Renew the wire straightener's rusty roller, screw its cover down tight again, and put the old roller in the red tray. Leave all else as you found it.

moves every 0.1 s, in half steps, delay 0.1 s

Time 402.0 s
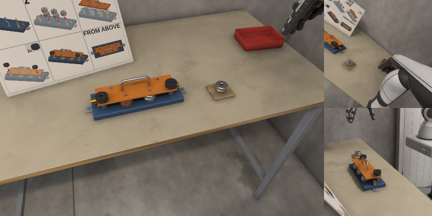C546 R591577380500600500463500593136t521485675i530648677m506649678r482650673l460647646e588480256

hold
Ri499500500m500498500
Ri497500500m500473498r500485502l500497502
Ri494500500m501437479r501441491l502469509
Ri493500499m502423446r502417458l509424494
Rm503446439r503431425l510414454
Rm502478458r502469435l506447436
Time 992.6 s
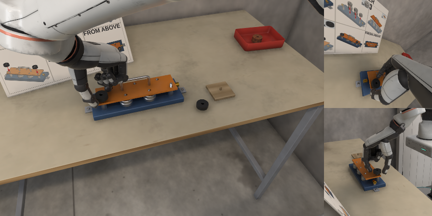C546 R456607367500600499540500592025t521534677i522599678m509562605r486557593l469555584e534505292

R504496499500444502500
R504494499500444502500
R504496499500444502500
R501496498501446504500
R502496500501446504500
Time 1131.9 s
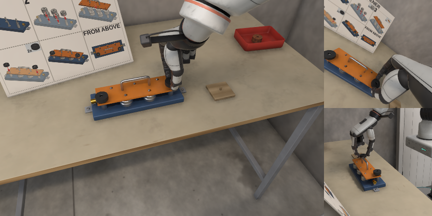C546 R505607382500600500473500596016t521540676i521591678m509564589r485560580l469559573e572484285

R501498498500508500500
R501500498500516500500
R501500498500524500500
R501500498500532500500
R501500498500536500500t503509498r500501499
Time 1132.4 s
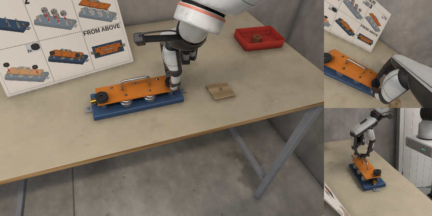C546 R505607381500600500484500599016t520540676i522591678m509564589r485560580l469559573e571485285

R501500498500536500500
R501500498500538500500
R501500498500536498500
R500500498500536498500
R500500498500538498500
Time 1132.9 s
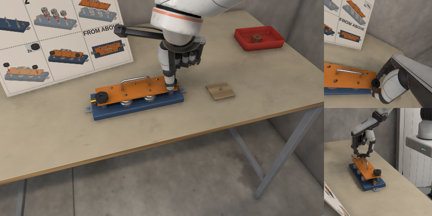C546 R505607381499600500518500598016t521540676i522592678m509564589r486561579l469559572e566486287

R500500498500538500500
R501500498500536500500
R501500498500536500500
R500500498500536498500
R500500498498536499500
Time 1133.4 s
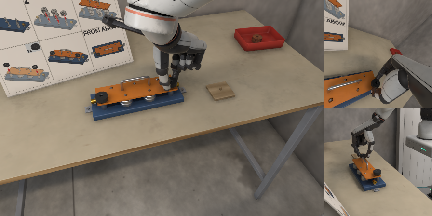C546 R504607381499600501551500586016t521540676i521592678m509564589r486561579l469559572e559490291

R501500498498536500500
R501500498500538500500
R501500498500536498500
R501500498498536499500
R502500500498536500500
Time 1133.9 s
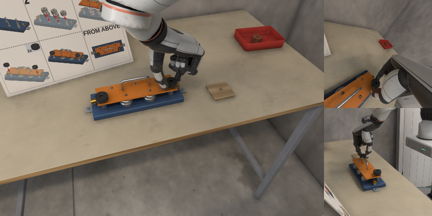C546 R504607381500600501577499564016t522541676i521592678m509564589r486561579l469559572e552495296

R502502500498538500500
R501502498500538500500
R501502498500536500500
R502502500498536500500
R502500500498536500500
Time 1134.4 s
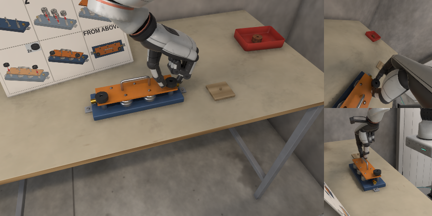C546 R504607382500600501594500534016t522541676i521592678m509564589r486561579l469559572e546501302

R502502500498536500500
R504502499498538500500
R504500499498538500500
R504500499500536500500
R503502497500536500500
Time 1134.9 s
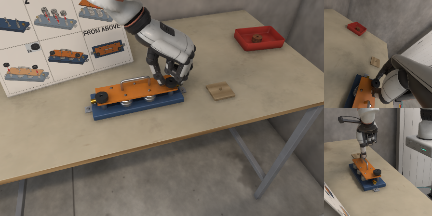C546 R504607382500600500600500500016t522541676i522592678m509564589r486561579l469559572e542509309

R503502497498538500500
R504500499499538502500
R504502499499536502500
R504502499498536500500
R504500499498538500500
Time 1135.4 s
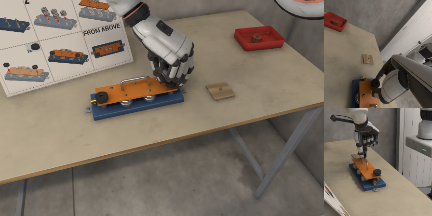C546 R504607382500600501594500466016t522540676i522591678m509564589r486561579l469559572e540515315

R504502499500534500500
R504502499500528500500
R504502499498520500500
R504500499499512502500
hold
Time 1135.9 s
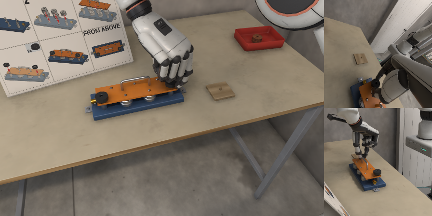C546 R504607382501600500581500442016t522540676i522591678m509564589r486561579l469559572e540521320

hold
Rt501506499i501494499
Rt500502500i500498500
Rt500499500i500501500
Rt500499500i500501500
Rt500498500i500502500
Rt500498500i500503500
